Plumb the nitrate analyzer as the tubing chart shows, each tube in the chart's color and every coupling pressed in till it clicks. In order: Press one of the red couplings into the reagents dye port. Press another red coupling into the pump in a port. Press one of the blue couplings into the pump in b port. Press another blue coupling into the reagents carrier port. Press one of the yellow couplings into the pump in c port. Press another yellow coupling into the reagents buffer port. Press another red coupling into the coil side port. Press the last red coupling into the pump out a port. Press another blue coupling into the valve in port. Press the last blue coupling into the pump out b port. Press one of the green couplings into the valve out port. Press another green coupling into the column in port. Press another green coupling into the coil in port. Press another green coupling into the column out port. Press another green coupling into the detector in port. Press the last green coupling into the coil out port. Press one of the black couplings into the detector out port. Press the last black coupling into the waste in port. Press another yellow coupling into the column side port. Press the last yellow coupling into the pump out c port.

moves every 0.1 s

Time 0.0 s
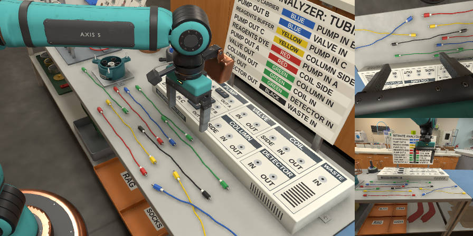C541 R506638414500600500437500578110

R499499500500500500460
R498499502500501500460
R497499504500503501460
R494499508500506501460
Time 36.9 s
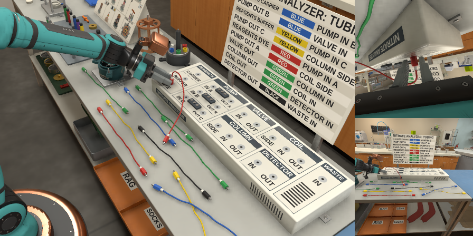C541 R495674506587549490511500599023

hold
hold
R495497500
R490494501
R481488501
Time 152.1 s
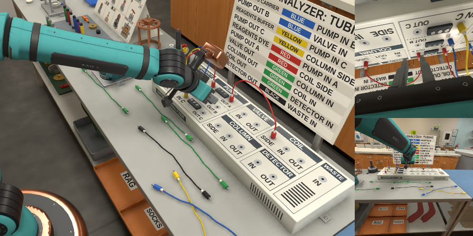C541 R525660461554575539441500581024

R469497468493513516500
R471499468494514516500
R474499468494514516500
R477500470494514515500
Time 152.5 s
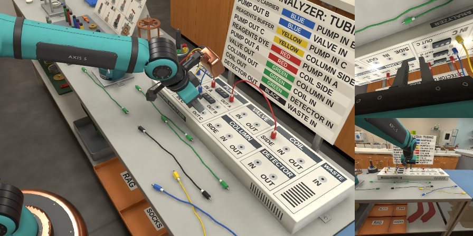C541 R515659449544587525456496590024

R479500472494514515500
R480501473495514515500
R480501473495514515500
R481501473496514515500
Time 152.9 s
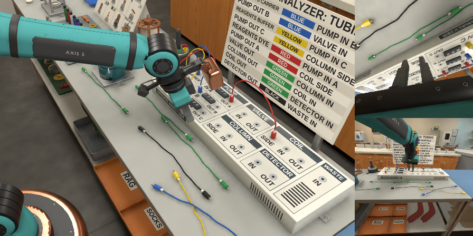C541 R508660439530595512474496596024

R481501474496515515500
R483502473496515515500
R483504473496514516500
R484504472496514516500
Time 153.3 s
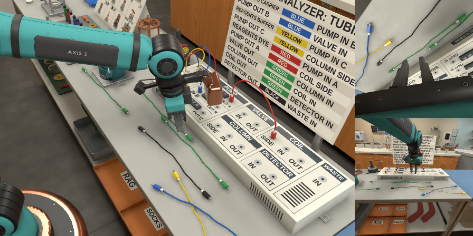C541 R502661429513599504493497600024

R484504471496514516500
R485505469497514515500
R486507467498514515500
R488509466500514515500
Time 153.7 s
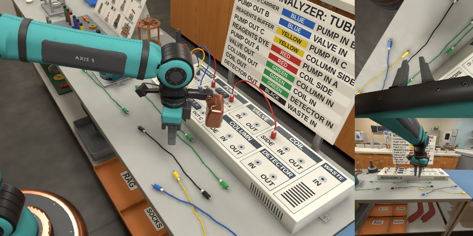C541 R496663418495600500511501599024

R490510466502515515500
R491511466503515515500
R492513468504515515500
R492515473505514514500
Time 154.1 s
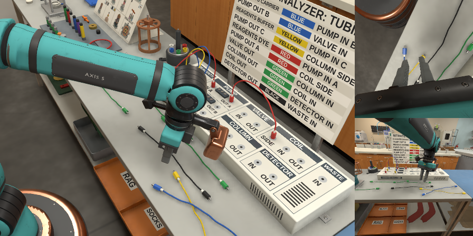C541 R493667406477597506529501596024

R493516477506514514500
R492518482506514513500
R492521486506513513500
R491523494505511511500
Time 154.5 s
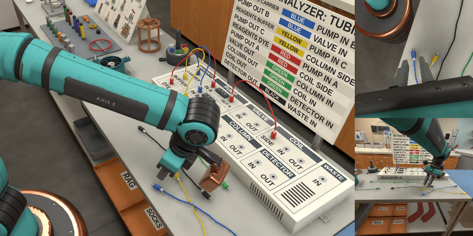C541 R491674399463591519546500589024

R490523501505509509500
R491520505504507507500
R492514505503505505500
R495507504
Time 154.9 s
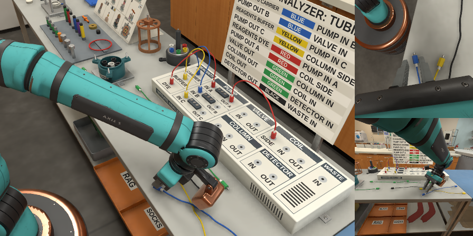C541 R488682399456586528554501584024

hold
hold
R499499500
hold
R499499500500500500503
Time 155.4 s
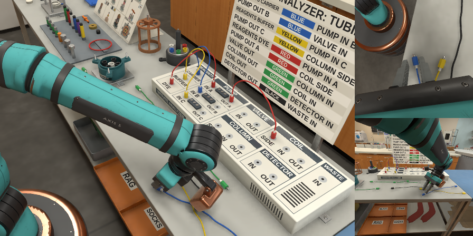C541 R488683400456585528555501583024

R499500500
R499502501500500500495
R499504501
R499506500
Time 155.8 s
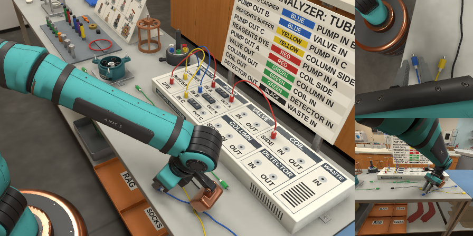C541 R488684400456585528555501583022

R499507500
R499508500
R499509500
R500509501
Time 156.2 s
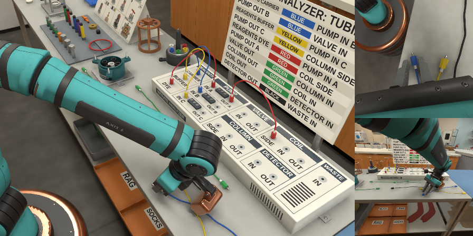C541 R488688400456585528555501583022

R500508500
R499507500500501499500
R498505500
R498504500
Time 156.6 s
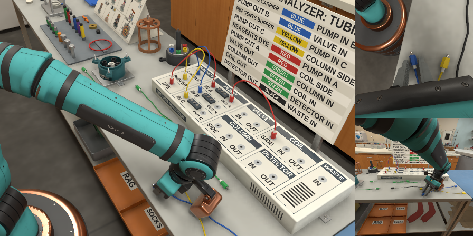C541 R488690400457585529556500583022

hold
hold
R498502501500500500478
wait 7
R499498501499500499500
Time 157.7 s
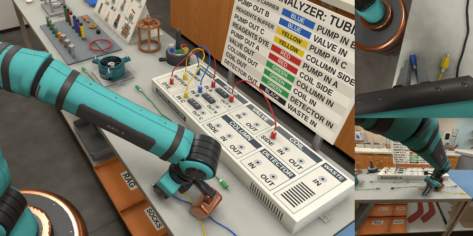C541 R488690400456585529556501583013

R500493501498499497500
R501483501497498495500
R501474500495497493500
R503469501494496490500
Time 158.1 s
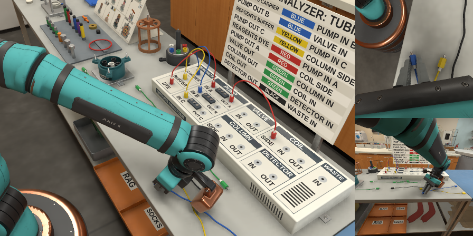C541 R489686400460588525554501584013

R505467503493494487500
R507469506492492485500
R509473509492491484500
R512477511493489484500
